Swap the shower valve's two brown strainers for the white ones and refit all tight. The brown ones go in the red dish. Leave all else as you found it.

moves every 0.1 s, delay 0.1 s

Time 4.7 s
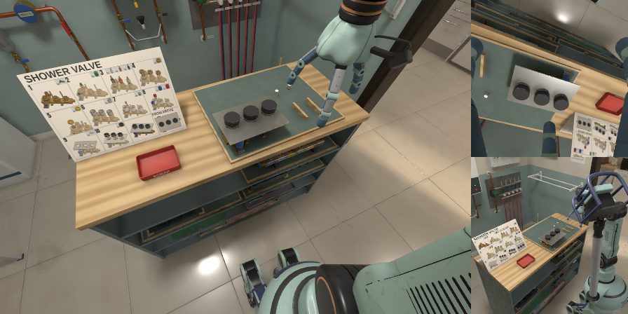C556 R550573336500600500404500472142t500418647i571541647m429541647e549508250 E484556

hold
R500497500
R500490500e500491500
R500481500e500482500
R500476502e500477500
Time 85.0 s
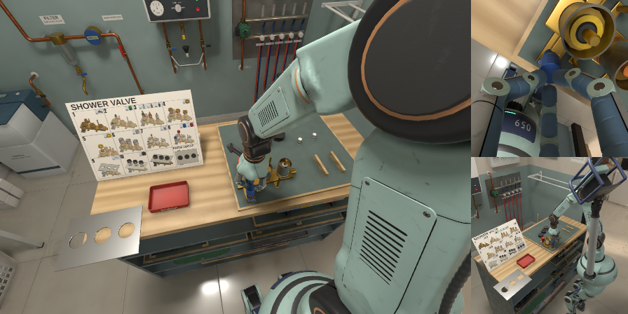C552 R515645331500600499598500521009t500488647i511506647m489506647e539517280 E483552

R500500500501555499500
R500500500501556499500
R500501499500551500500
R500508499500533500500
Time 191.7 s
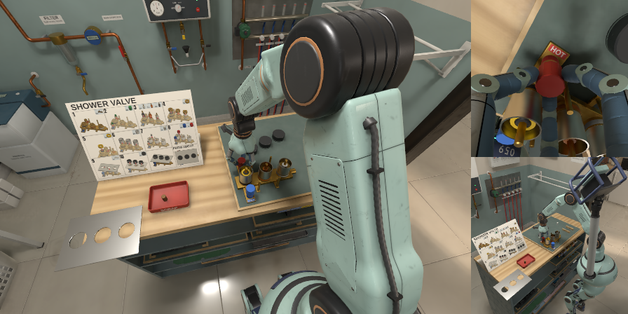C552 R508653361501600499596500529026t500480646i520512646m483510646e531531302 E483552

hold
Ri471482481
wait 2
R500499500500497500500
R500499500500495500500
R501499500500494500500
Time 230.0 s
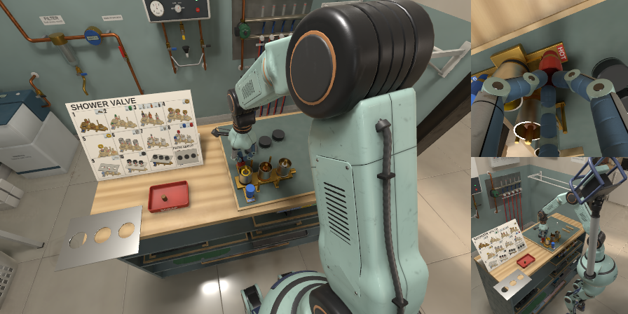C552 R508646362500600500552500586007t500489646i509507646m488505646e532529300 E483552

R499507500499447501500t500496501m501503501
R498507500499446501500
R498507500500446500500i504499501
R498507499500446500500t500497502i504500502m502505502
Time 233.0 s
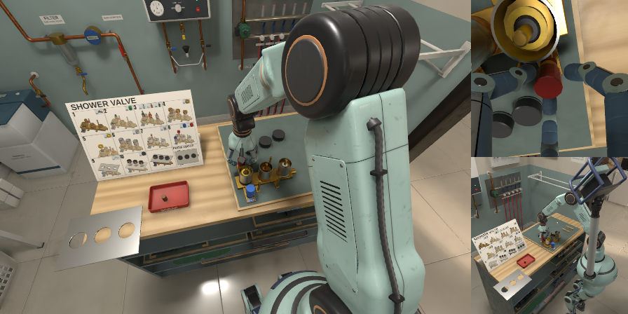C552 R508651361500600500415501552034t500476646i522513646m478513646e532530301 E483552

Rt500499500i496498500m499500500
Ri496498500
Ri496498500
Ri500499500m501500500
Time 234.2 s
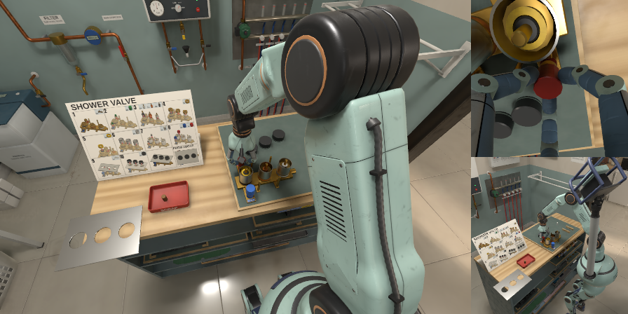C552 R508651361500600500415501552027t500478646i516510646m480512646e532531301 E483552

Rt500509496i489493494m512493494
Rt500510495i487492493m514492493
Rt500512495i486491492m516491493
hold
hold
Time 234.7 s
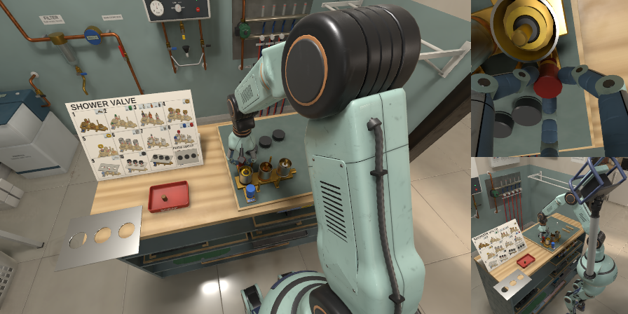C552 R508650361500600500415501552026t500478646i516509646m480512646e532530301 E483552

R500499500
R500501500
R500501500
R500501500
hold
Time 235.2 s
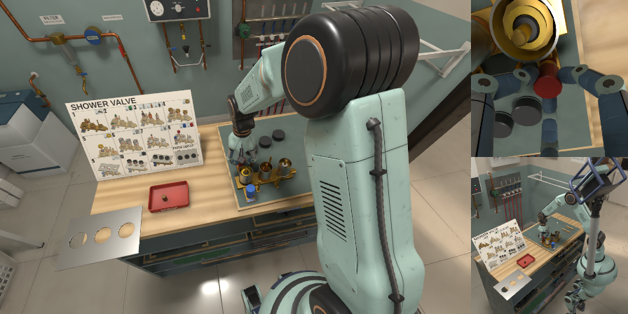C552 R507651361500600500415500552027t500478646i517509646m480512646e532531302 E483552

hold
Rt500506498i492496497m508496497
Rt500499500i499500500m501500500
Rt500498500i502501500m498501500
Rt500496500i503502500m496502500
Ri503502500
hold
Rt500499500i504502500
Rt500499500i503502500
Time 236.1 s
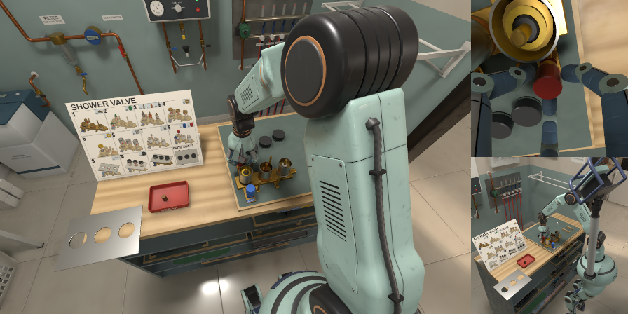C552 R507651361500600500415501552035t500474646i520511646m477514646e531531302 E483552

R500495500t500499500i503502500
R500486500t500499500
R500483500
R500487500
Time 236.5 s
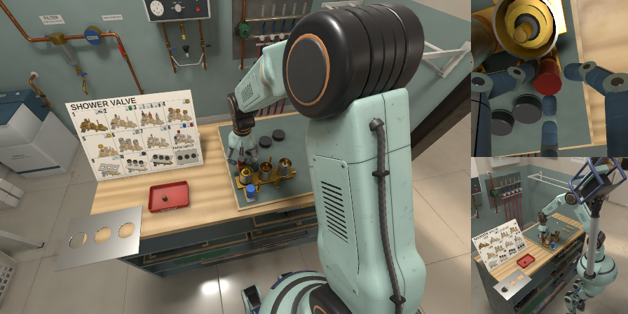C552 R508647361500600500415500552039t500473646i524513646m476514647e532529299 E483552

R500493500500511500500t500511500i490495500m510494500
R500497500500530500500
R500499500500542500500t500512500i490494500m511494500
R500500500500546500500t500504499i495497498m506497498
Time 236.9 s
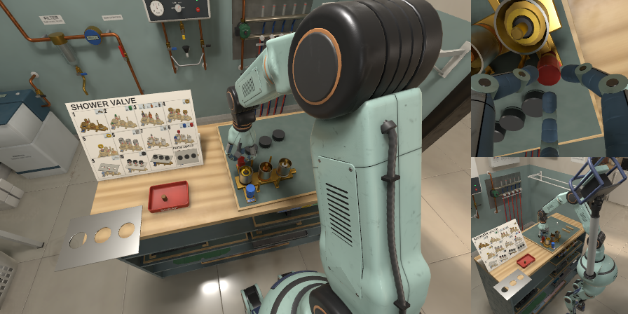C552 R507644361500600500434500575021t500482646i516510647m484509647e533528298 E483552

R500500500500547500500t500515493i481489489m519489488
R500500501500547500500t500504498i494497497m506496497
R500500501500547499500t500513493i484491490m516491490
R500500500500548499500t500496504i504503505m495503505
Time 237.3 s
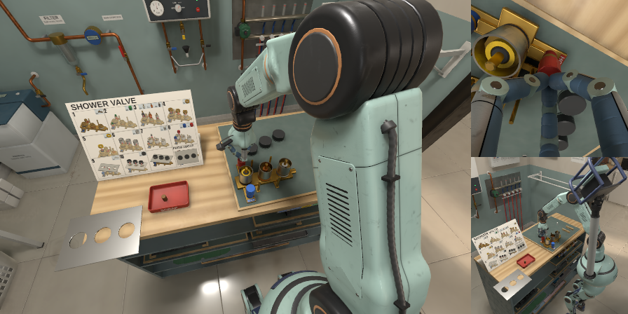C552 R507644361500600500489500599000t500491643i507503642m494503642e533528299 E483552

R500500500500548500500t500504498i493497497m506497497
R500500500500547500500t500496503i504503504m495503504
R500500500500548500500
R500500500501547499500
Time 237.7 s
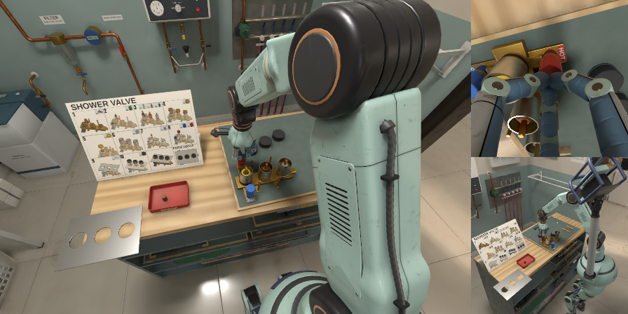C552 R508644361500600499558501582000t500491644i507504644m493503644e533528299 E483552

R500500500501547499500
R500500500500547500500
R500502500500536500500
R500506500500518500500
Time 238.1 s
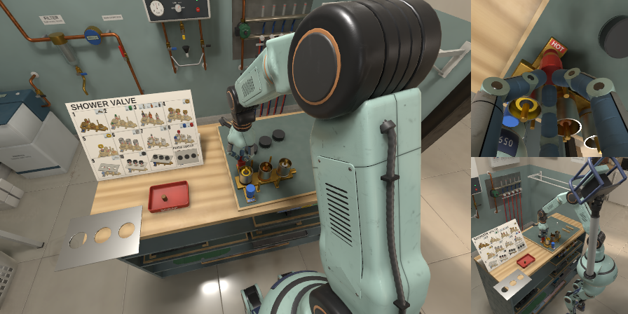C552 R508644361500600499597500524008t500487647i510506647m489506647e533528299 E483552

R500508499
R500508499
R500507500
R500507500m500501500
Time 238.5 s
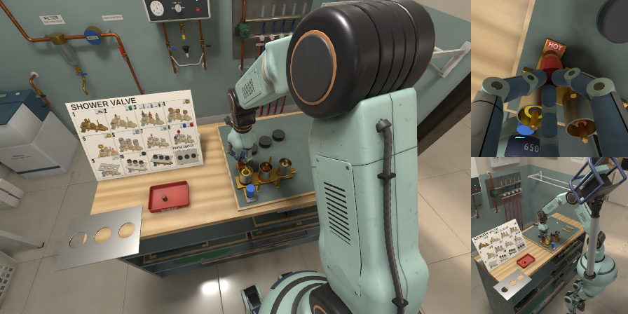C552 R507646361500600500600500508008t500487647i510506646m489506646e532529300 E483552

hold
Ri501501501
hold
Ri501502501m500502501
R500507499t500501500
R500508499499487500500
R500508500499465500500i501502502
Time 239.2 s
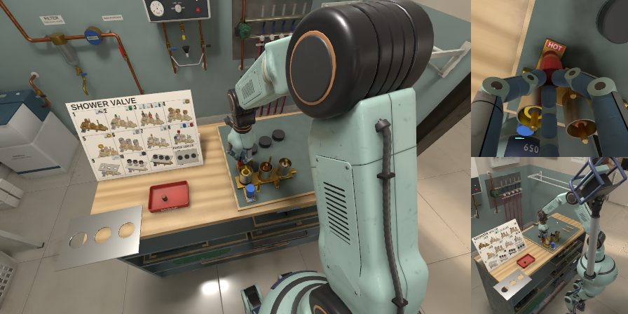C552 R507646362500600500599500511009t500487647i510506646m489506646e532529300 E483552

R500507500500449500500m500502502
R500507500500444500500i502502502
R500508500499443500500m501502502
R499508500499443500500t500501499m501503502
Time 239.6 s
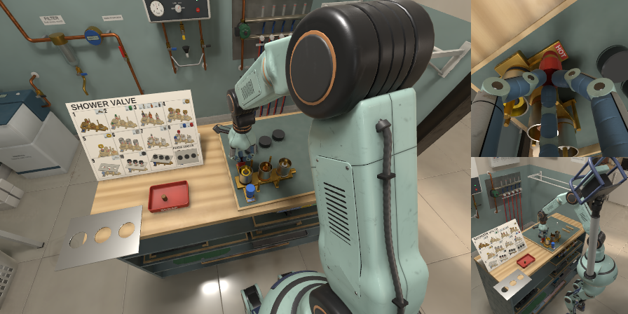C552 R507646362501600500560499580008t500487647i510506646m489505646e532529300 E483552

R499508500499443501500i503502502
R499508500499442501500
R499508501499442501500
R499508500499443500500m501504502
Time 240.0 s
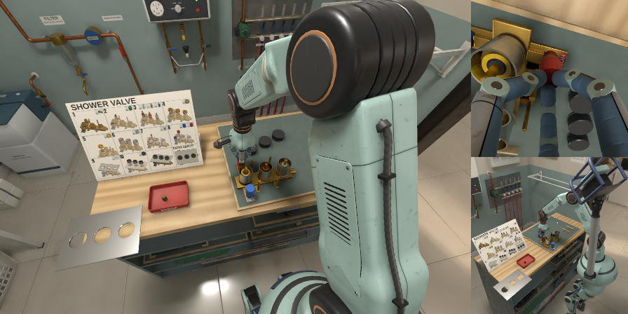C552 R508646362500600500492500600008t500488646i510506646m489505646e532529300 E483552

R498508500499442500500m501505502
R498508500499443500500i504502503
R498508499499456500500m501506502
R498508499499477500500m501507502
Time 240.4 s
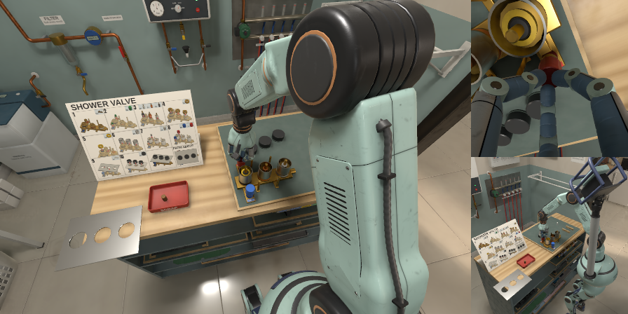C552 R508646362501600501421500562008t500487647i510506646m489504646e532529300 E483552

hold
Ri506502503
Rt500502500m500508502
R499504499
R498498499i507503503m499508502
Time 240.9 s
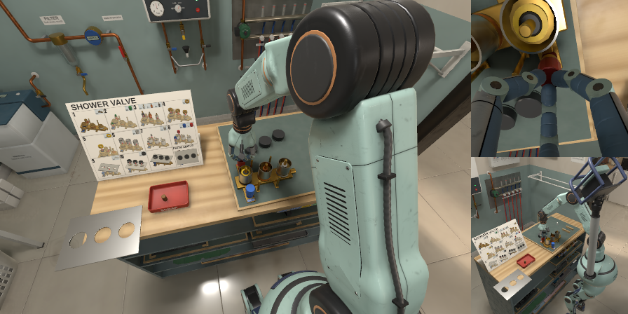C552 R508646362500600501415500553007t500487647i509506646m490505646e532529300 E483552

R498495500t500489500i518509502m487512502
R500496500t500484500i519510500m482509500
R501498500i510506498m487503499
Ri502502498m494498499
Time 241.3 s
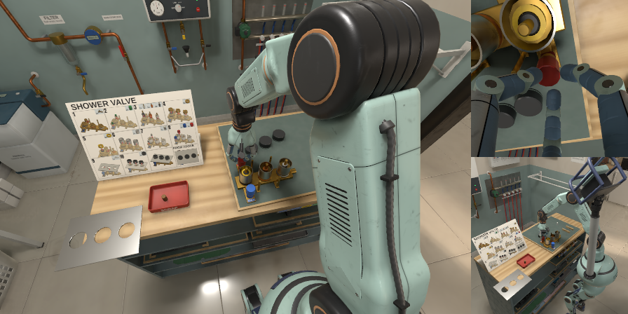C552 R508645361501600500415501553032t500479647i523513649m482516648e533528299 E483552

Ri498499499m499497499
hold
R500503500
R500509500i499500500
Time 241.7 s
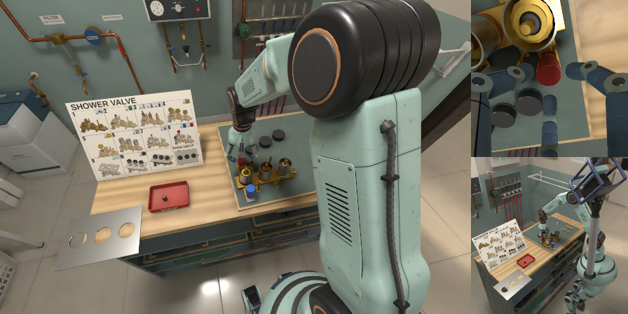C552 R508645361501600500415500553040t500472647i525514647m476514647e533528299 E483552

R500514499
R500515499
R500511500
hold
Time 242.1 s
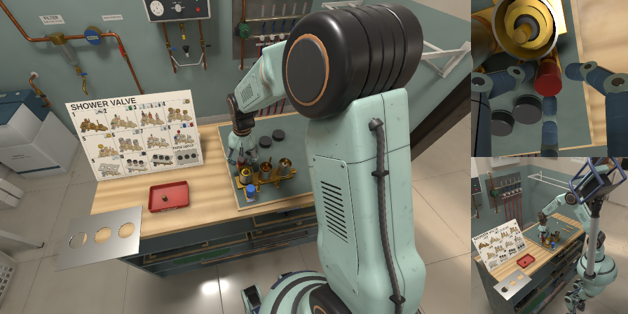C552 R507650361501600500415501553040t500472647i524514647m476514647e532531301 E483552

hold
Rt500505500i495497500m504497500
hold
Rt500505500i495497500m504497500
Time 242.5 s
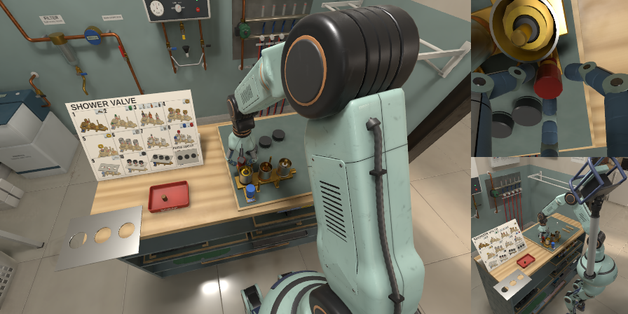C552 R508651361501600500415501553035t500475647i522513647m478513647e532531302 E483552

Rt500505500i495497500m505497500
Rt500501500i495497500m501500500
Ri495497500
Rt500505498i496497498m506497498
R500501500t500510496i491495495m512493495
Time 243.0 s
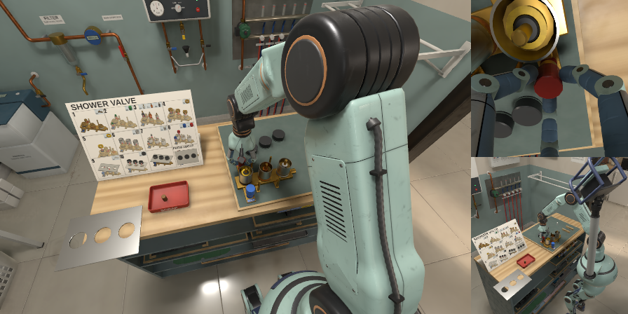C552 R508651361501600500415500553029t500477647i517510648m479512647e532531301 E483552

Rt500512495i489493493m514491493
R500500500
R500498500m513492494
R500496500
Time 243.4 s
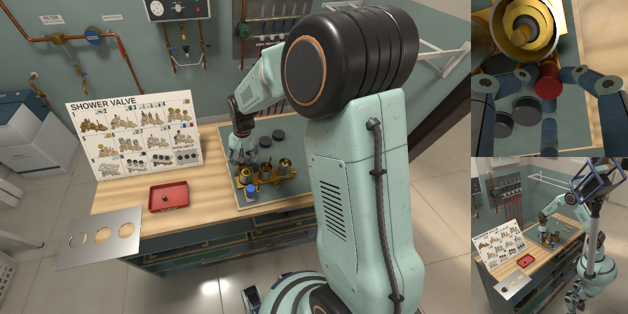C552 R508651361501600500415501553026t500478647i517510646m481511647e532530301 E483552

R500497500
hold
hold
R500488500
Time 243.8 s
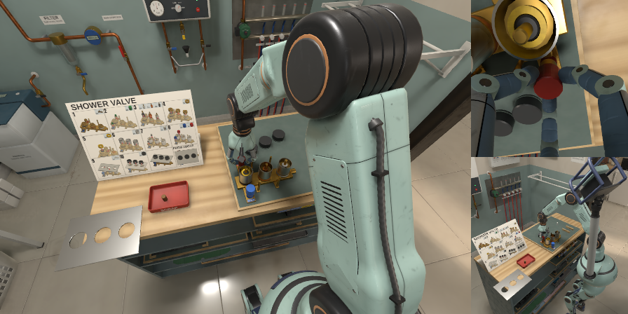C552 R508650361501600500415500553026t500479647i517510646m481511647e532530301 E483552

R501475500
R506462502
R516456505
R536468510i488493494m513491494
